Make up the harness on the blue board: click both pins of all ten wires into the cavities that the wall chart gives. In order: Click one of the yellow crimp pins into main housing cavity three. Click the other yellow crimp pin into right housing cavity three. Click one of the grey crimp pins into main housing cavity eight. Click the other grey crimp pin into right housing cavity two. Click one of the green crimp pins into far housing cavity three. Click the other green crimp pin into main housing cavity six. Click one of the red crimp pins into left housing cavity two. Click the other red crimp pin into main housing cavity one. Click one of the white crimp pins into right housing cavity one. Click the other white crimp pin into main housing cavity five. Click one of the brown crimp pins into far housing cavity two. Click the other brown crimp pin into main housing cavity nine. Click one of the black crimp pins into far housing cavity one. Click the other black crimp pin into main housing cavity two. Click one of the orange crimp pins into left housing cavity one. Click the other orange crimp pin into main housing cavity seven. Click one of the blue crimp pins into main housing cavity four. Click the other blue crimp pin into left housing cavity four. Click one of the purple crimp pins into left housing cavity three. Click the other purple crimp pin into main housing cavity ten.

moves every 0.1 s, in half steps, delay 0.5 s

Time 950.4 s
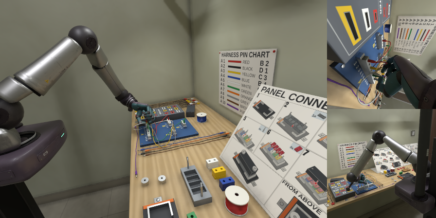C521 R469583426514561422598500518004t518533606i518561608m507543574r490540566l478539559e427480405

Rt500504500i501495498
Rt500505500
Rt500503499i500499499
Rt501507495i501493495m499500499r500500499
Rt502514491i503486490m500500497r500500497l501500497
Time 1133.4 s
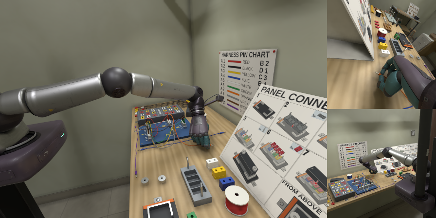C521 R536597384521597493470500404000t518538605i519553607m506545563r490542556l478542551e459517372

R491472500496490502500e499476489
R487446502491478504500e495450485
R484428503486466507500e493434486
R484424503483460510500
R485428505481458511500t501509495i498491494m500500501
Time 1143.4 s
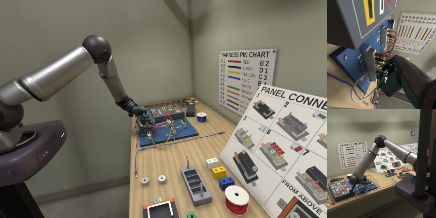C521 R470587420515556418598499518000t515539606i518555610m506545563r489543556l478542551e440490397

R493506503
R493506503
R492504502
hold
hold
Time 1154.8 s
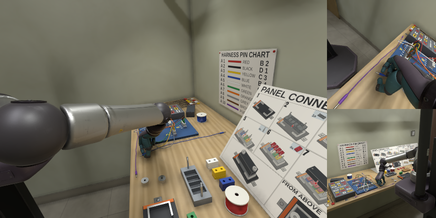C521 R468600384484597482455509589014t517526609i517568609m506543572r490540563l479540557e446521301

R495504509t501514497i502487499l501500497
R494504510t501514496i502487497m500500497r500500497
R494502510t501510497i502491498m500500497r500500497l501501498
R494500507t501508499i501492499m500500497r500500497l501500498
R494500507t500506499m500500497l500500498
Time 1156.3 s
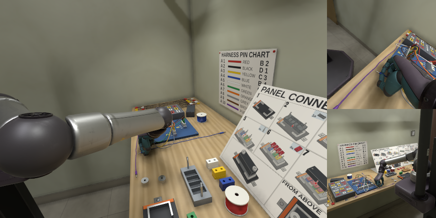C521 R466602389480597490455500589000t519540603i519558605m506543565r490541557l479541552e446527301

Ri503486492r500501500
hold
R498498501
R498490501
R498482501
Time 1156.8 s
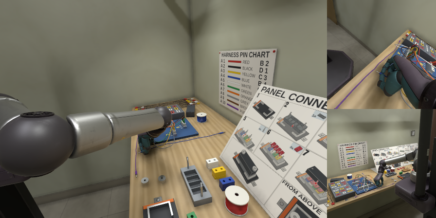C521 R465602390480597490455500589000t518541604i519558606m506545563r490542556l478542551e446527302

R497474499
R499468498
R499466498e497490495
R500472500e496494495
Re500500500
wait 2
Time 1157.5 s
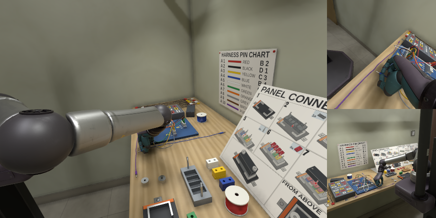C521 R465600391480597490455500589000t518541605i519557606m506545563r490543556l478542551e446525301

hold
R497500499
R502494477497504499500
R509484436492512497500
R519470400485522496500
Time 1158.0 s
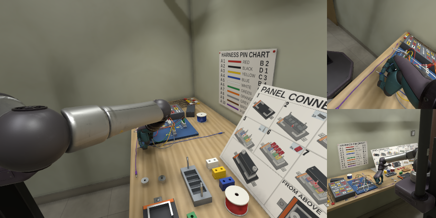C521 R465595390480597490455500589000t518541605i519557606m506545563r490543556l478542551e446524301

R522456383480528494500e440434440
R523436390475532494500e441422450
R523412409473534490500e443408465
R522392430473534489500e447394481
R521378446472534487500e449386495
R520374453472536487500e450386506
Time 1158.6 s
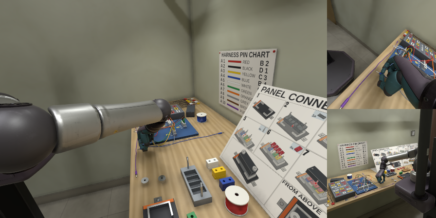C521 R467593382480597487460504591000t518541605i519557606m506545563r490543556l478542551e442520296

R517372457473536484500e444386513
R504376456474536483500e431388513
R480384454474536482500e412388511
R460408472473536480500e411394518
R449440513474536479500
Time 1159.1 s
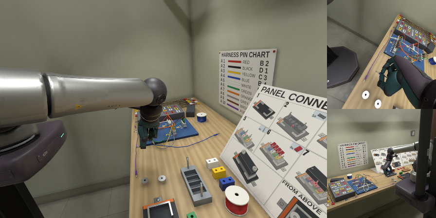C521 R472575363482595474483523596000t518541605i519557606m506545563r490543556l478542551e430500289

R454476557475536476500
R469504588475536476500
R479520605476534474500e517420609
R485526609478532473500e527430622
R488528610479532470500e529440630
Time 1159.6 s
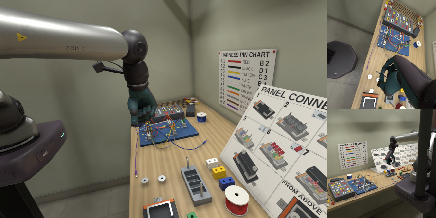C521 R473552354485591462509539592000t518541605i519557606m506545563r490543556l478542551e415477291

R489526607480532467500e529450637
R490526604481532465500e534464637
R489524603483530464500e539480634
R488524601483528464500e546496631
R490524600482528462500e551512631
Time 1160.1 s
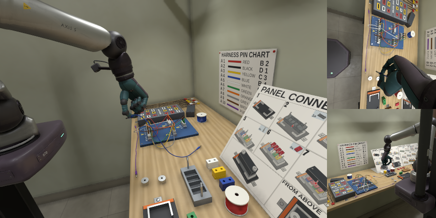C521 R466549369489585448541551575000t518541605i519557606m506545563r490543556l478542551e412459309

R489524598484526461500e554526634
R491524597483526459500e551536635
R487524595483524459500e545546638
R489524594485524459500e538554641
R488530587485522459500e530562643
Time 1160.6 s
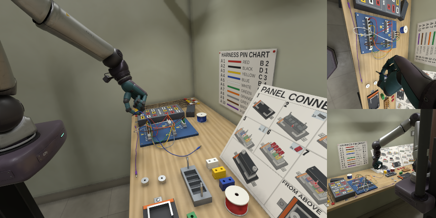C521 R464555391496578438568548556000t518541605i519557606m506545563r490543556l478542551e420452337

R489540580484520457500t503514491i503486490e523572642
R490554567484518457500
R492566553484518457500
R493576537486514462500
R495582522491510471500
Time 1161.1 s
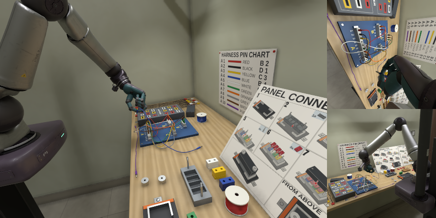C521 R463560411504570429588532536000t518541605i519557606m506545563r490543556l478542551e430460365

R498576514494504483500e508572563
R497560508e510556540
R497538504
Rt502516490i502485492
hold
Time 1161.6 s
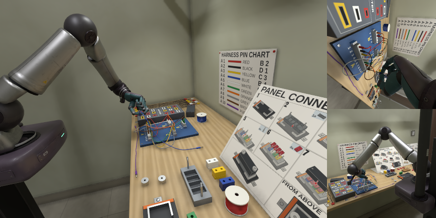C521 R462571424512559420598507520000t518541605i519557606m506545563r490543556l478542551e434476392

R499502498
R499500498
Rt502517489i502484490
R500500500
R508506507
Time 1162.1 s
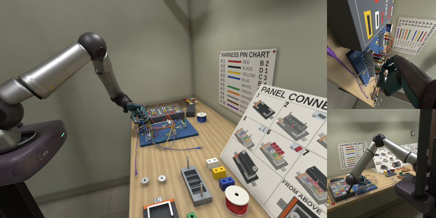C521 R462582426515556418598500518000t518541605i519557606m506545563r490543556l478542551e435486401

R517512516
R526512517
R528506513
R530500508
R528498502
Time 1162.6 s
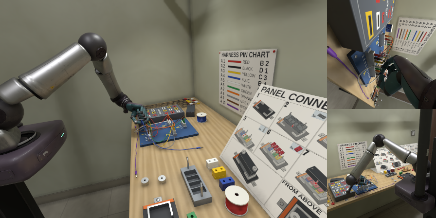C521 R462583426515556419598500518000t517541606i519557607m506545563r490543556l478542551e435487401

R519500493
R506504484
R497508484
R495510489
R496508495
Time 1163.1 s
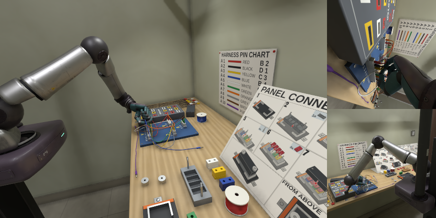C521 R466585429515556418598501518000t517541606i519557607m506545563r490543556l478542551e435490403

R496506500
R495506503
R493506503
R495506503
hold
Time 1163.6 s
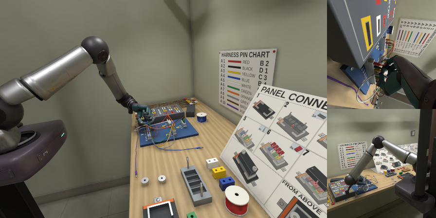C521 R468586428515556419598500519000t517541606i519557607m506545563r490543556l478542551e436490402

hold
R496500506e504510503
R494500512
R494500512
R493500512
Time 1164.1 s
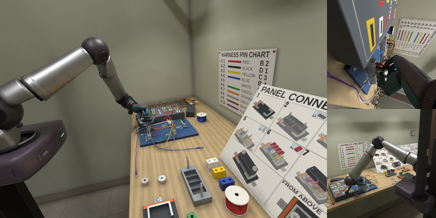C521 R468587428515556419598500518000t516541606i519557608m506545563r490543556l478542551e436491403

R492502511
R491502509t505517488i503483488
R491504504
R491504500
R492506497
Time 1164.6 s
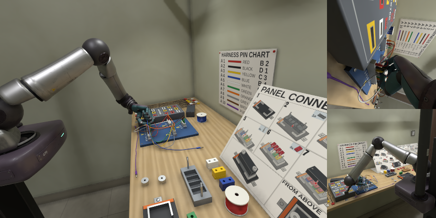C521 R468587429515556418598500518000t515542606i519557608m506545563r490543556l478542551e436491403

R495506498
hold
R495506503
R493506503
R491506504
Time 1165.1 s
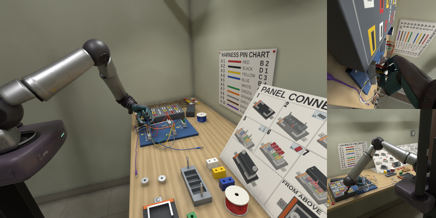C521 R467587430515556418598500518000t516542605i519558609m506545563r490543556l478542551e436492404

R491506500
R490506498
R493506499500500500500
hold
hold
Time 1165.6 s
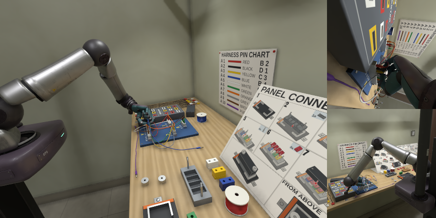C521 R467587430515556418598500518000t515542605i519558609m506545563r490543556l478542551e436492404

hold
R496500500t504515490i503483489m500500501l500500501
R497496499t503506496i501490494m500499505r500499502l501498502
R501488497504500503500t502495500i500499498m500499509r500498507l501497505
R504480494508500503500t502491501i500503499m500500507r500498509l501498507
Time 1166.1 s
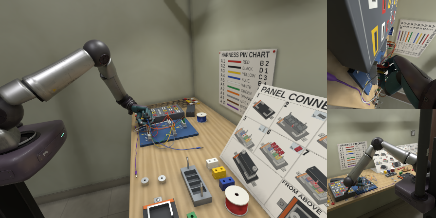C521 R467588430515556418598499518000t515542605i519558609m506545563r490543556l478542551e436493404

R507474492512500501500t502491501m500500506l500499506
R509474491512500501500i500504501m500499504
R506482495t500498500m500499503
Ri499500500
R501496497503500501500i500499500
Rt500505500i500495500
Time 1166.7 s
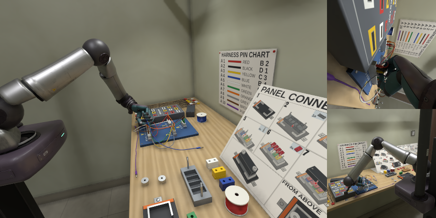C521 R467587430515557419598500518000t517538606i518558607m506544570r490540562l479539556e436491403

Ri501495500
R499500498i501495500
Ri501495500
Ri500495500
Rt500501500i500495499
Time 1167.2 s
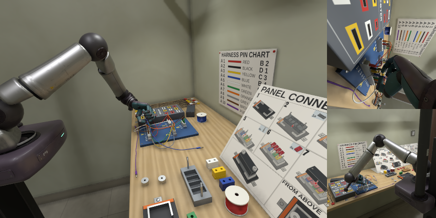C521 R469584430514561422598500518004t518533606i518561608m506543574r490540566l479539559e436487400

Rt500502500i501495499
Rt500504500i501495498
R498502496t500503499i500497498
R496506497t501508496i501492495m500500497r500500498l500501498
R496514497t502511493i503489492r500500497l501500497
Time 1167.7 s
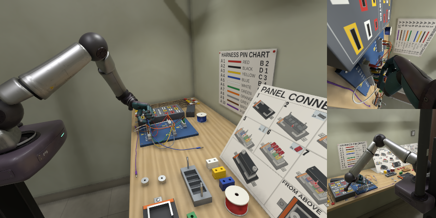C521 R469584430514562423598500518000t518537606i519554608m506543574r490540566l479539559e436487399

R495520498t502513492i503487491m500500497l501501497
R492524497t502514492i502486490m500500497r500500497l501501498
R490526498t503515491i503485490m500500497r500500497l501501498e507522506
R490526498t503512493i503488492m500500497l500500498
R491520495t502508496i502490494m500500497r500500497l500500498
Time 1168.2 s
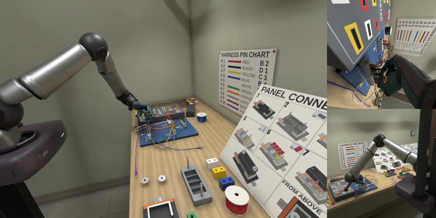C521 R469584430514562423598500518000t517539606i520551608m506543573r490540565l478539558e437487400

R491520495t502505498i501493496m500501498r499501498
R490520498t502502500i501496498m500501500r499501500
R492520502t502503499i500494497l500500501
R495518503
R497514499
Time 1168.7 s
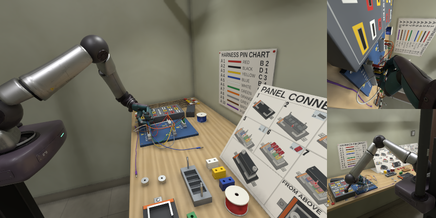C521 R468586429515562423598499518000t516541605i519551607m506543568r490540560l479540554e437489400

R499514498t505504500i502491495m500500501r500500501l500500501
R501512497t505505500
Rt506506499i502490494
hold
hold
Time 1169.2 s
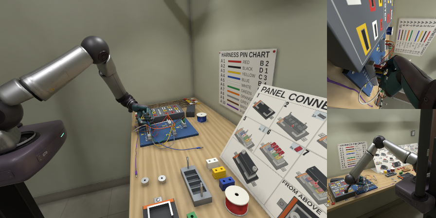C521 R468587430514562423598499518000t513541603i519553609m507544567r490541560l478540554e437490401

Rt506508498i502489493m500500499r500500499l501500499
hold
R498508496t506509497i502488492
R497498495
R497492495t506508498i502490493
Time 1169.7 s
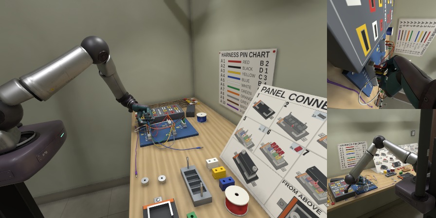C521 R468587430515562423598499518000t513540603i520552608m507544568r490541561l478540555e437490401

Rt505502500i501498496m500500502r500500502l500500502
Rt504494502i499507499m500500505r500499505l500500503
Rt503492503i498510500m500500506l500500503
R497498499t503491503i499510501m500500505r500500504
Ri499505501m500500502r500500502l500500502
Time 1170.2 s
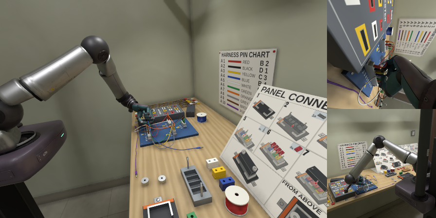C521 R469587430514562423598499518000t513540603i519552608m507544567r490541560l479540554e437490400

Rt500498500m500500501
Rt500501500
R498496501i500499500l500499501
R498494505
R497488512
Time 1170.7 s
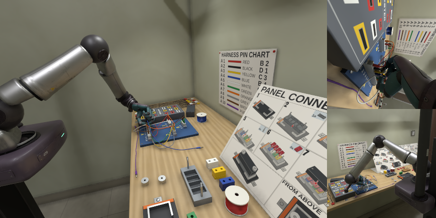C521 R468586430514562423598500518005t518533607i518562608m507544574r490540565l478540557e437489400

R494480520l501500500
R493458528l501500500
R493428532e484472499
R500414520504506500500e488460484
R517422494512520503500e503462463
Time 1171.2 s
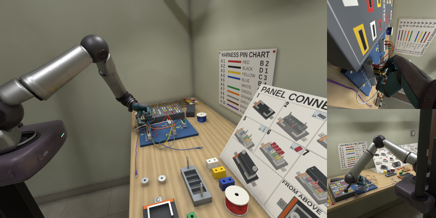C521 R468586430514562423598500518005t518533607i518561608m507544574r490540566l478539559e437489400

R534442468521532503500
R545460454526540503500
R550474447527542501500
R552484447526544499500
R553492444525544497500
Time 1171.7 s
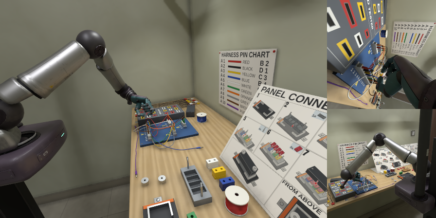C521 R468574436513563423599500516005t518533607i518561608m507544574r490540566l479539559e434485400

R555498443522546494500
R555502443521546492500e526506457
R555504443519546489500e527510459
R554504441520544486500
R554506441519544484500
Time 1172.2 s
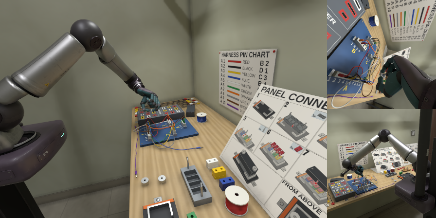C521 R476568428494574433600500491005t518533607i518561608m507544574r490540566l479539559e438479389

R554506441518544482500
R555506443516544482500
R553506444515544480500
R553506444517544479500
R551504445516542477500e516512468
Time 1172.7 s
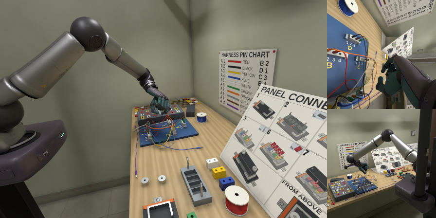C521 R488569416479585452590498457005t518533607i518561608m507544574r490540566l479539559e443479380

R553504444515542475500
R551508445514540473500
R549512446516540473500
R547520449515540471500
R544528453515538471500
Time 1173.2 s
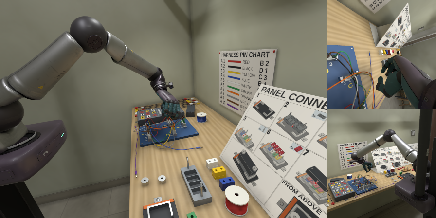C521 R499571406479593470571494430005t518533607i518561608m507544574r490540566l479539559e446480374

R541536456515538471500
R537544461517538470500e517524481
R532550465516536468500e517526481
R527556467518536467500
R524560471516534468500
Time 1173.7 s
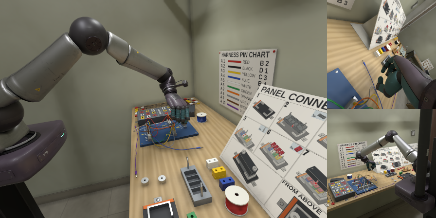C521 R510574396490598485546491412005t518533607i518561608m507544574r490540566l479539559e448482368

R526564470517532470500
R521556474513524476500
R514536482508514485500
hold
hold
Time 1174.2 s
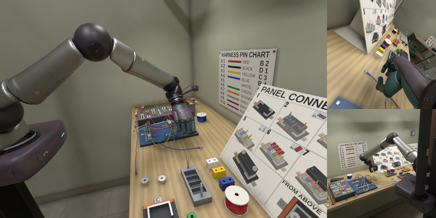C521 R519584389510599497520495402005t518533607i518561608m507544574r490540566l479539559e452487365

hold
hold
R507514501500506500500
R515528504500510500500
R515538504500510500500
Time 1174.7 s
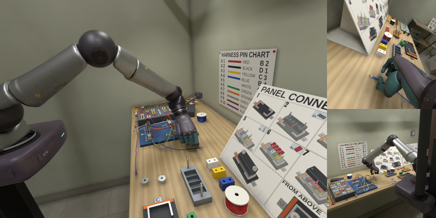C521 R523593385523597501506500400005t518533607i518561608m507544574r490540566l479539559e454491364

R510536502
R503530501e508530503
R500524500
R499516498
R499512498
hold
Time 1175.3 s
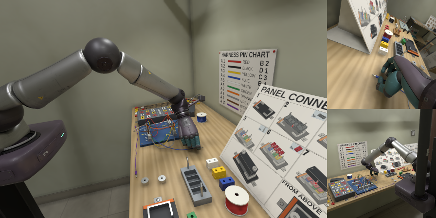C521 R525598386522597500502500400005t518533607i518561608m507544574r490540566l479539559e456496366

Rt499499500
R497508499t499504500i500495500
hold
hold
Ri501496501
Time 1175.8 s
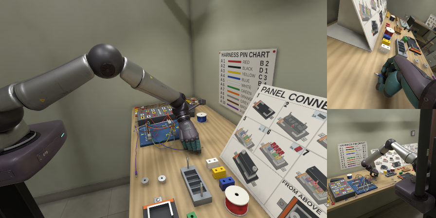C521 R525601386523597500501500400005t518533606i518561608m507544574r490540566l479539559e457500366

Ri501496501
Rt500502501i501496501
R497508499t500500499i500498499
Rt500502498m500500498r500500498l500500499
Rt500503498i500497498l500500498
Rm500500497
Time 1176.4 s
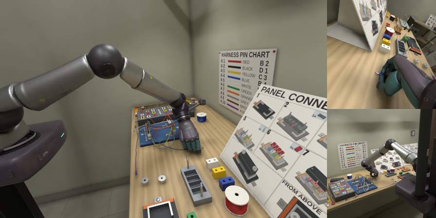C521 R525601386523597500501500400000t518536606i519556607m507544574r490540566l479539559e457500366

Rr500501498
hold
Rt501505499i501496499m500500499r500501498l500500499
R496500500
R496492500t501506498i501495498m500500498r500500498l500501498
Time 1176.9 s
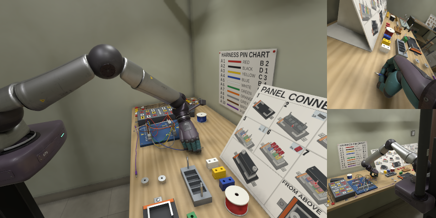C521 R526601386523597500501500400000t518537605i519554606m507544573r490540565l479539558e457501366

R497484499
R497476499t501507497i501493496
R499466498i501492496m500500498r500501499l501500499
R499464498m500500497r500501498l500500498
R499472498r500500497
Rm500500497r500501497l500501498
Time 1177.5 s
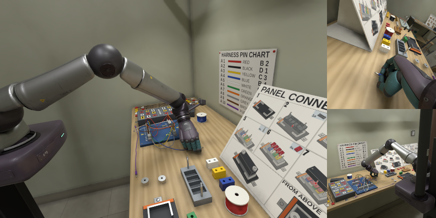C521 R525601386523597500501500400000t518537605i520554607m507544570r490541562l478540556e457500366

Rm500500497r500501497l501501498
hold
hold
R496472502492490502500m500501499r499501499l500500499
R495448504485480505500e486472504
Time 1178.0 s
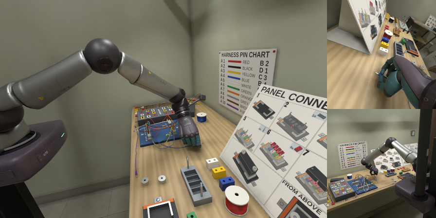C521 R525596386523597500501500400000t518537606i519554608m507544567r490542560l478540554e455496366

R493430508477470507500e483464510
R493432508473464508500
R493434508472462511500
R494436507470462512500t501508496i501492495
R493434508471464514500
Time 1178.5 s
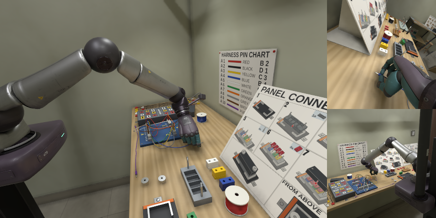C521 R525595386522597500502499400000t518537606i519554608m507544563r490543557l479541552e455496366

R492434511469464515500
R486438518469464515500
R482444526468464517500
R474454539468466517500t501509495i502491494e483484526
R469466546469466519500t501507496i502492495
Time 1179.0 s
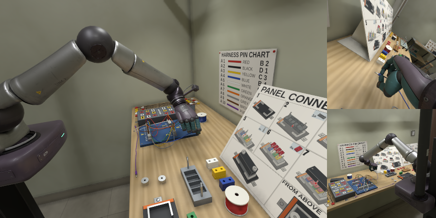C521 R524581388518598487527482405000t518537606i519554608m507545563r490543556l478541551e451487368

R465476552470466521500
R462486556470466521500
R460492556469468524500
R461494558469468524500
R461494558469468524500
